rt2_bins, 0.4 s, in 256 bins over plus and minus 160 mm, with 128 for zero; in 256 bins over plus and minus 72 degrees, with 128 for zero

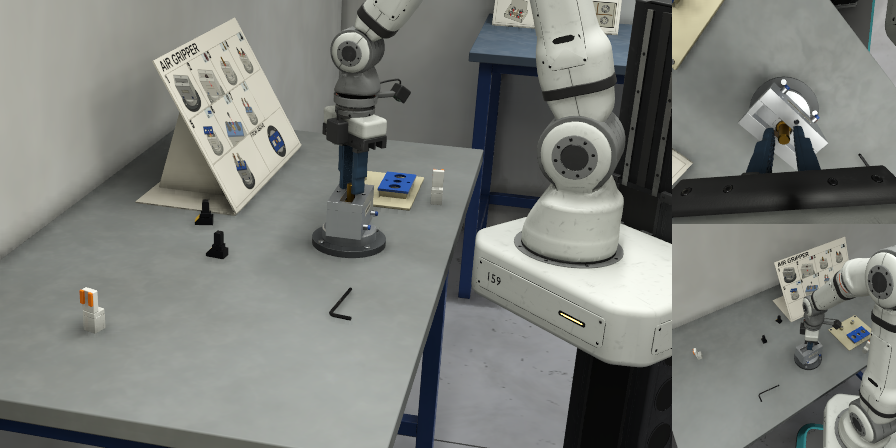R 247 -307 106, 0 0 -100, 0 100 0, 22. Base. Camera 1235 954 681, -56 -74 -37, -81 59 4

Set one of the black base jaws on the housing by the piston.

0 157 118 149 128 128 117 181 128 128 128
